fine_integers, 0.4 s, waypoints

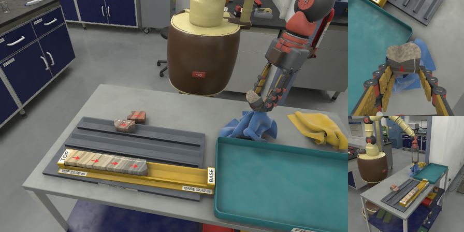R 545 205 180, 13 -18 -98, -83 -55 -1, 46. Base. Camera 1110 5 583, -74 -9 -67, -15 99 3
54536,20484,18032,26685,-14391,3084,4637,0,0,0

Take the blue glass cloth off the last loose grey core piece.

54466,20229,18305,27510,-12430,3862,3722,-2,-2,2
